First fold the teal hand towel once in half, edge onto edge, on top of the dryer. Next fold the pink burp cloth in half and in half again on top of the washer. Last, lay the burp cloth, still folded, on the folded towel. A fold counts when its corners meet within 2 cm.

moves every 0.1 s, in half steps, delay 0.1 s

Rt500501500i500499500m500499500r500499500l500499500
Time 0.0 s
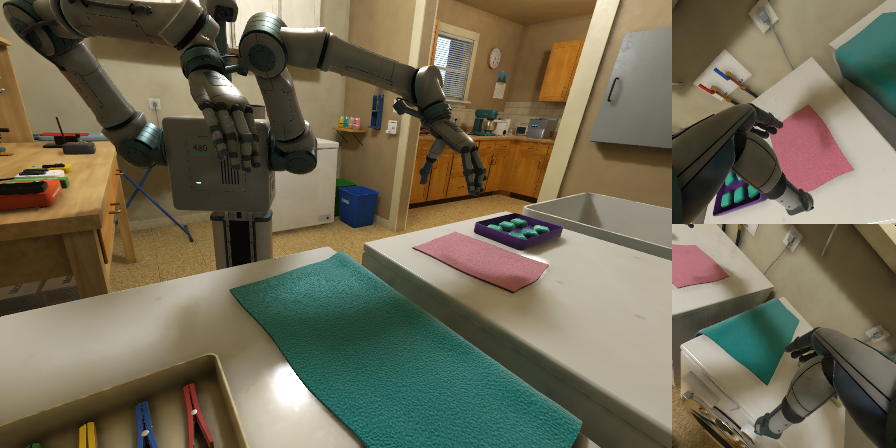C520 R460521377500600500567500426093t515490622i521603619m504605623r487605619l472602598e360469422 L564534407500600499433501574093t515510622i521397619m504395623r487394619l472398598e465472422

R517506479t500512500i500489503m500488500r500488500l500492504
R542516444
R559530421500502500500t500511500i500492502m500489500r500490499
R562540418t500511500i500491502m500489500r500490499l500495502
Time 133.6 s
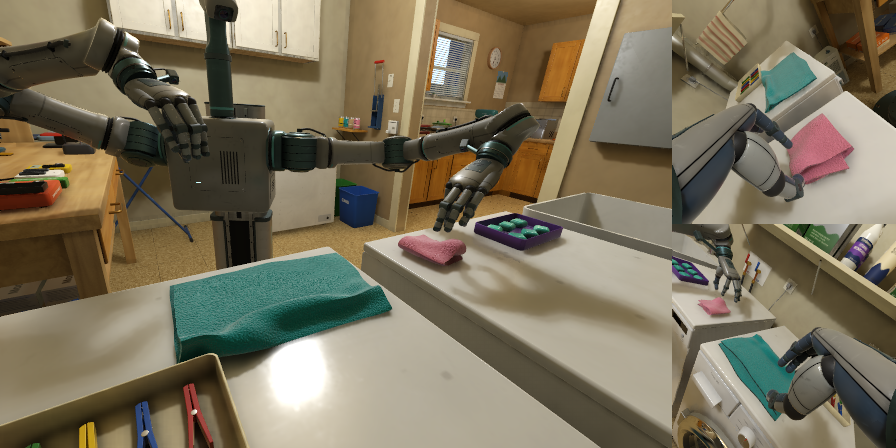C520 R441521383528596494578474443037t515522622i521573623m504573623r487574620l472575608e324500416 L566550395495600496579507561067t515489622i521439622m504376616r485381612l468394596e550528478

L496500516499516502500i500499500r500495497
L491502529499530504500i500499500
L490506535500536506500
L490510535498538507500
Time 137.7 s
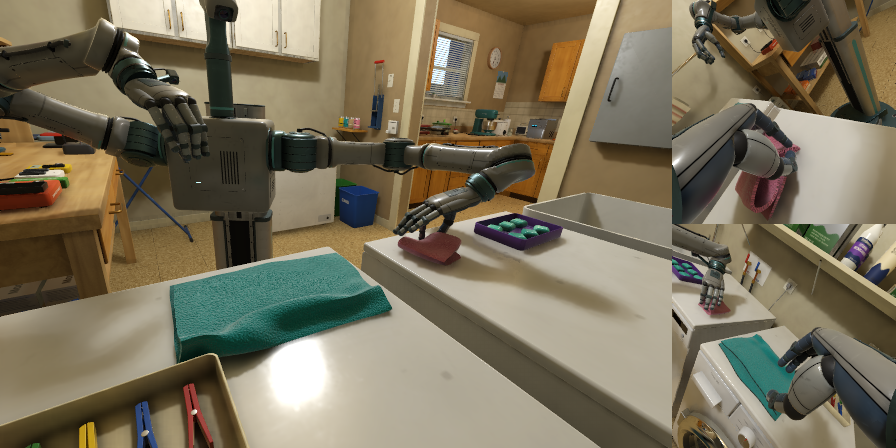C520 R441521383528596494578474443037t515522622i521573623m504573623r487574620l472575608e324500416 L560564408485599500599515504039t519458619i521437623m504370614r486375609l466388591e550528477

L514462499500482494500
L514458497501472496500
L510462491501468496500
L506466484500464494500
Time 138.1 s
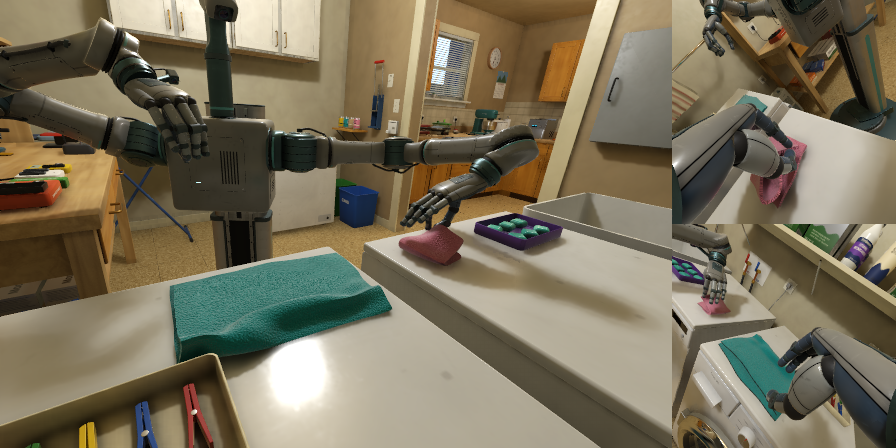C520 R441521383528596494578474443037t515522622i521573623m504573623r487574620l472575608e324500416 L563556408489599499598511516037t519456618i521438623m504370614r486375609l466388591e550528478

L502474477500464494500
L501478471499464494500
L501486473499472496500
L502496485500486500500
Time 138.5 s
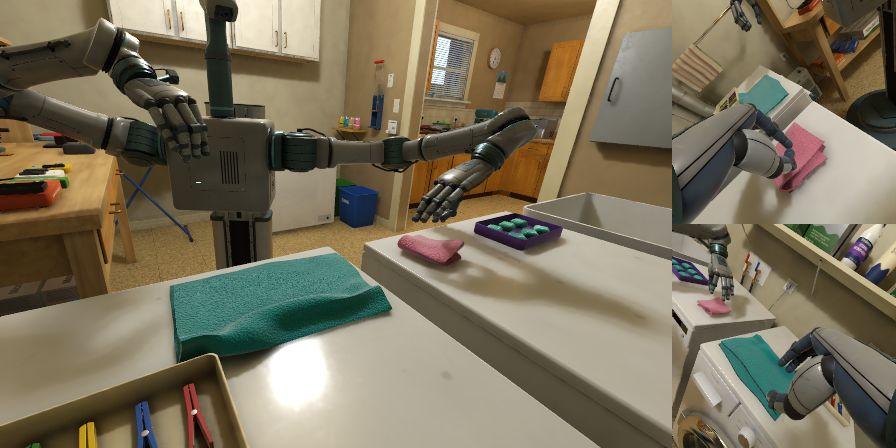C520 R441521383528596494578474443037t515522622i521573623m504573623r487574620l472575608e324500416 L564550403494600497590507542036t519456618i521439622m504370614r486375608l466388591e549528480

hold
L500500500
hold
L500500500500500500500
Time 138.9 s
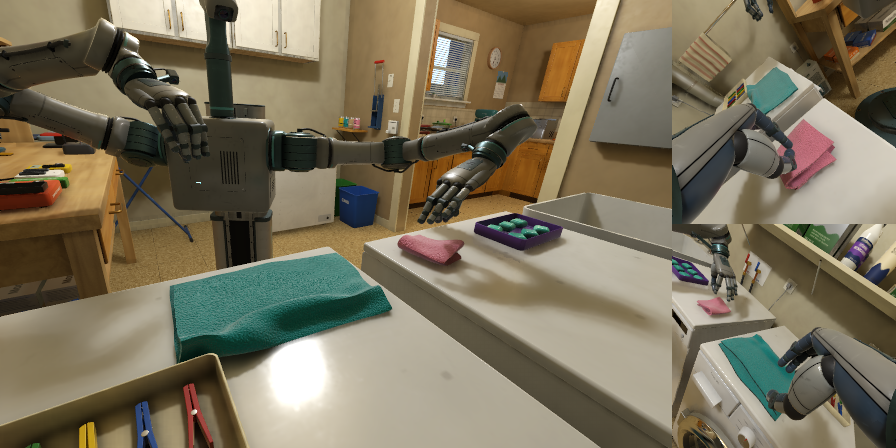C520 R441521383528596494578474443037t515522622i521573623m504573623r487574620l472575608e324500416 L564550401494600497588507548036t519456618i521439622m504370614r486375608l466388591e549528480

L500500490500492500500
L501498479500484500500
L500498482500486498500
L500498492498492499500
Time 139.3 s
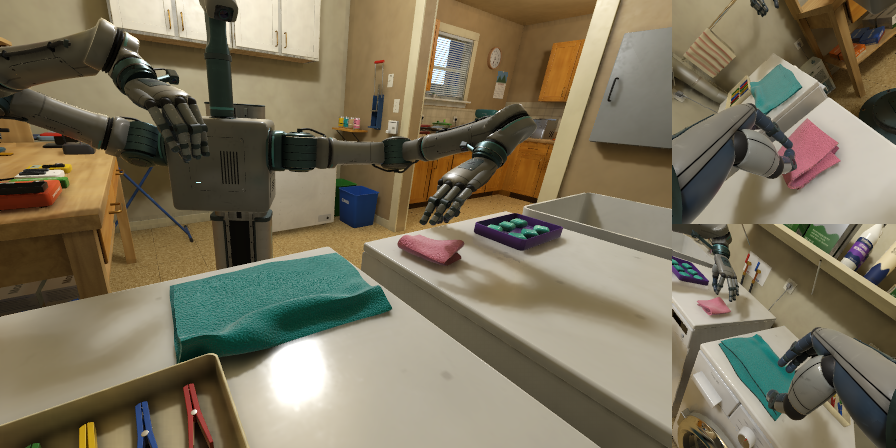C520 R441521383528596494578474443037t515522622i521573623m504573623r487574620l472575608e324500416 L564549399494600497585507553036t519456618i521439622m504370614r486375608l466388591e549528479

hold
L500500500500500500500
hold
L500502500t499508502i500496501m500511506r501509506l502503503
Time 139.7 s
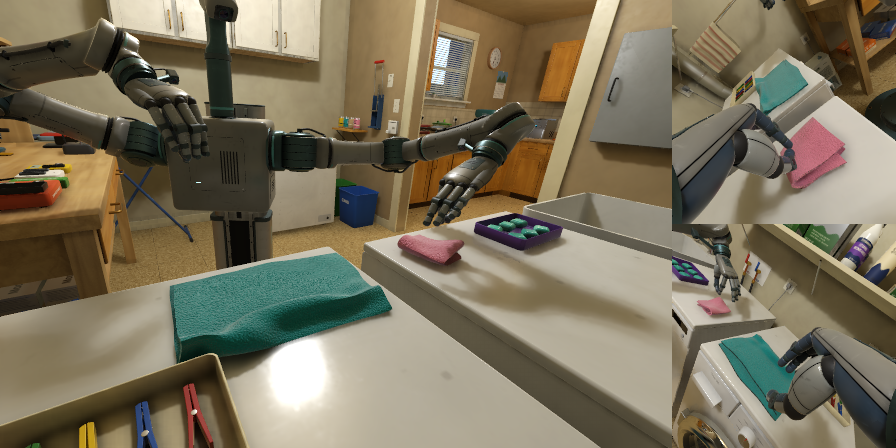C520 R441521383528596494578474443037t515522622i521573623m504573623r487574620l472575608e324500416 L564549398494600496583507556036t519456618i521439622m504370614r486375608l466388591e549528480

L495502514496490499500t496526504i500485501m500536509r502533511l506519512
L489504530489476499500t496525503i500486500
L485506539487466497500t497520502m500524503
L485510539486464495500i500497499m500512500r500513500l501508503
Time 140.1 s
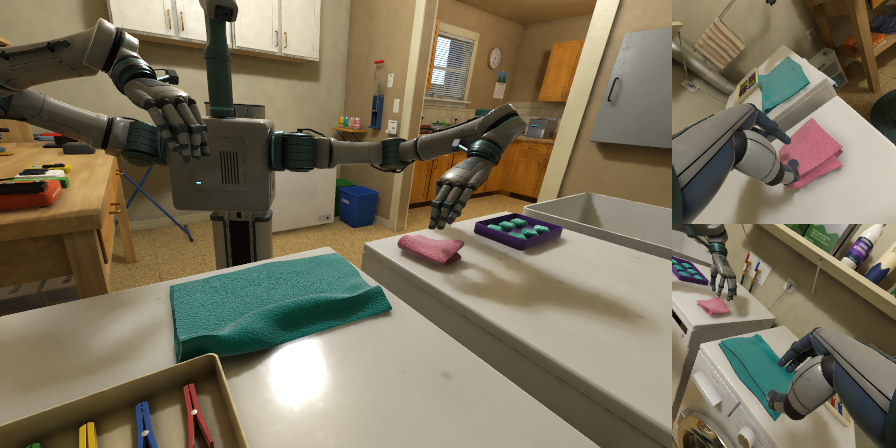C520 R441521383528596495578474443037t515522622i521573623m504573623r487574620l472575608e324500416 L563550400496600493578508562047t516475622i521427624m504399623r487401619l471402601e548530486

L484512537486466495500t500504500m500512500r500512500l500509503
L486514534486466495500t500512500m500512500r500512500
L486518534486466493500t500512500m500512500r500510500
L486520534487466491500t500499499i500503500m500500499l500509502
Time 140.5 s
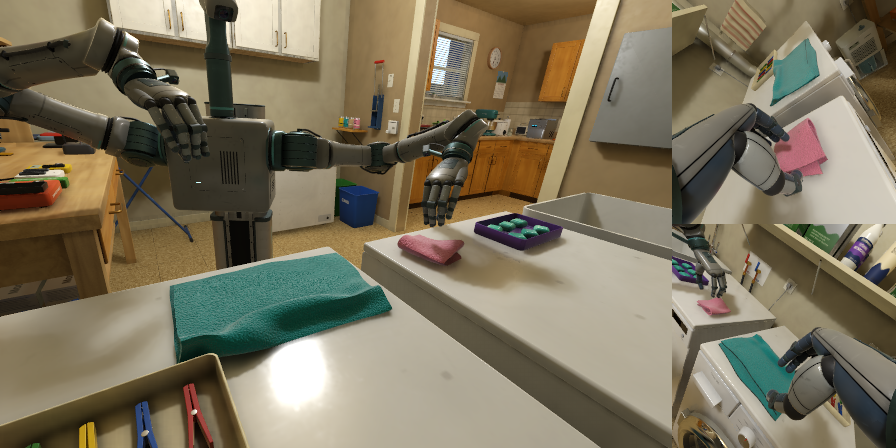C520 R441521383528596495578474443037t515522622i521573623m504573623r487574620l472575608e324500416 L560552407502599484562512578050t515484622i521424623m504413623r487415619l472412604e539536504

L485524533487466491500t500500499i500500501m500499500r500501500l500505501
L486526528487468491500t500489500i500499500m500504500r500501500l500504501
L490520519492476492500t501486498i500507499m500508499r500501500l500502501
Lt500501500i500499499m500501500
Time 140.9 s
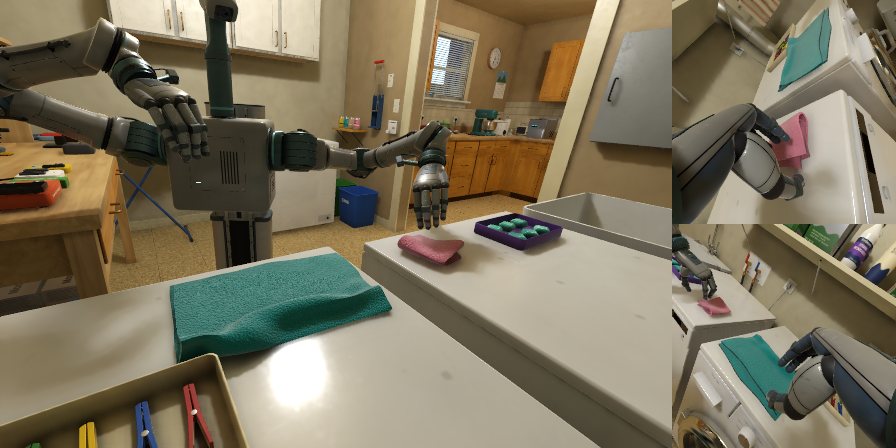C520 R441521383528596494578474443037t515522622i521573623m504573623r487574620l472575608e324500416 L558557414514596477540516590052t515488622i521425623m504417623r487422619l472420606e525543518

L500502502t500501500i500498500m500501500
Lt500502501
Lt500499500
Lt500500499m500500501
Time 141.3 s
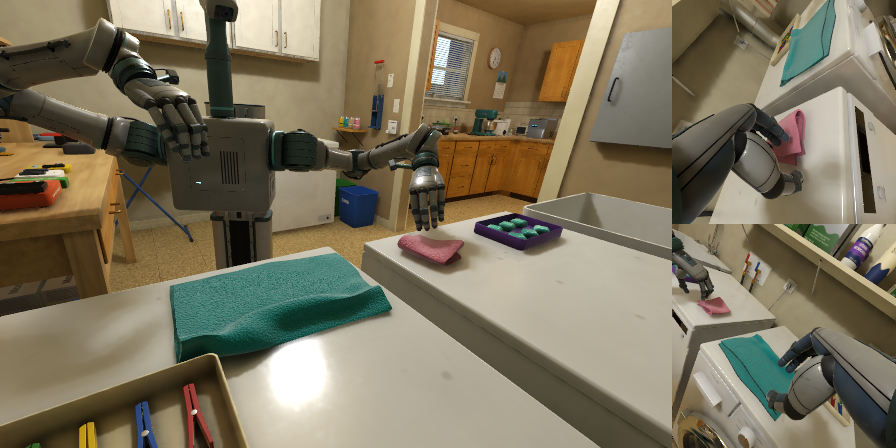C520 R441521383528596494578474443037t515522622i521573623m504573623r487574620l472575608e324500416 L557559416518595476534517592046t515484622i521425623m504422623r487423619l472421607e522544520

L499498496498504500500t500497499i500502500m500500501r500499500l500499500
L500490485499512504500t500506501i500493500m500492501r500491502l500492498
L502484477500520508500t500520502i500480498m500479501r500481502l500486496
L503484472500522510500t500526501i500474496m500474499r500477500l500483494
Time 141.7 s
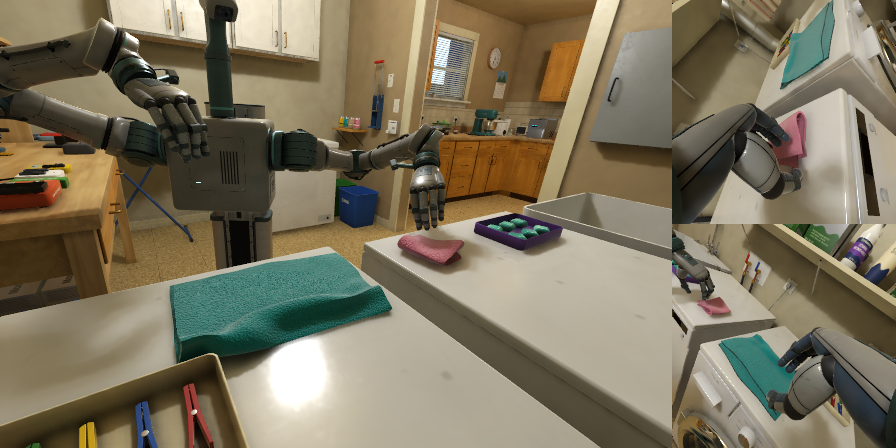C520 R441521383528596494578474443037t515522622i521573623m504573623r487574620l472575608e324500416 L557558415516595474538518591045t515483621i521424623m504422624r487421620l472419607e524544519

L501488473499522511500t500521499i500480496m500480499r500480498l499484493
L500490477500524510500
L501492481500524510500i500496499
L500494484502524510500
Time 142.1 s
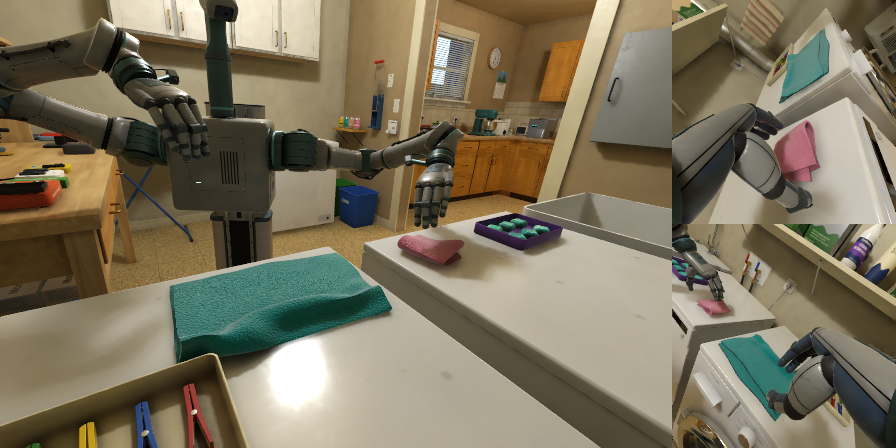C520 R441521383528596494578474443037t515522622i521573623m504573623r487574620l472575608e324500416 L557555410506596472550522584093t515507623i521399619m504397623r487397620l472401600e533541511

L500498485502522508500t500501500
L501500489504522507500
L500502494504524509500
L501504496506524509500
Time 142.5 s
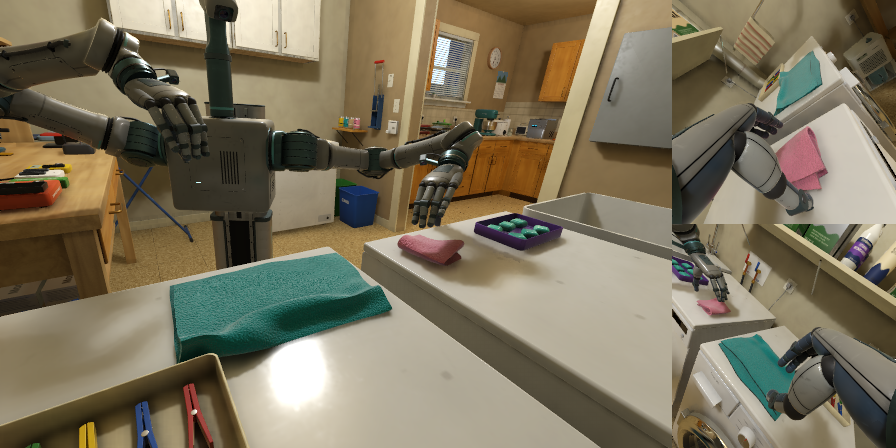C520 R441521383528596494578474443037t515522622i521573623m504573623r487574620l472575608e324500416 L557554406494596473562524574093t515510622i521396619m504395623r487394619l471398598e539539504

L501508496506522509500
L501512496506522509500
L499514496506522509500
L499518496506522507500
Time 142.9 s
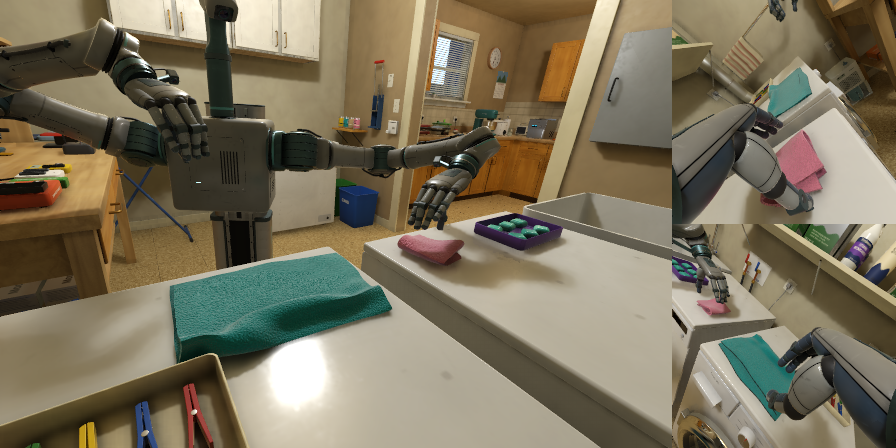C520 R441521383528596494578474443037t515522622i521573623m504573623r487574620l472575608e324500416 L557555405482596480574526562093t515510622i521396619m504395623r487394619l471398598e543536497

L499520496503518503500
L497520497500510502500
L497518497500506500500
L498516499
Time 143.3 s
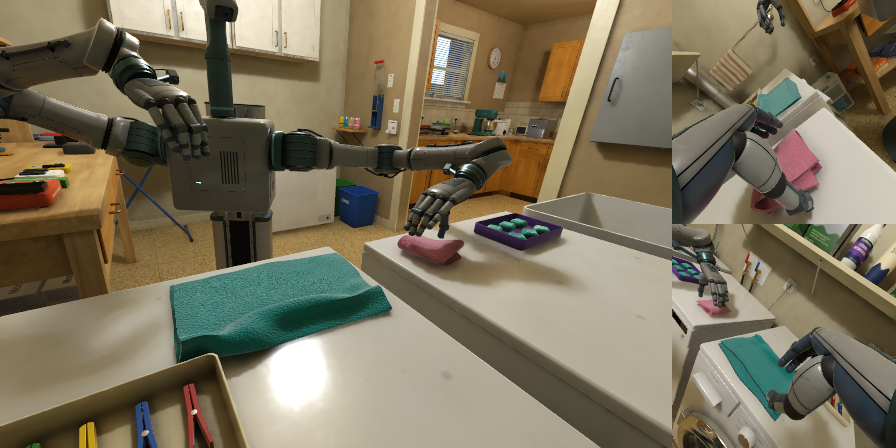C520 R441521383528596494578474443037t515522622i521573623m504573623r487574620l472575608e324500416 L556559405477596484581528552093t515510622i521396619m504395623r487394619l471398598e545535492

L495514497502502500500
L493510496
L488508495500502500500
L486504493500502498500
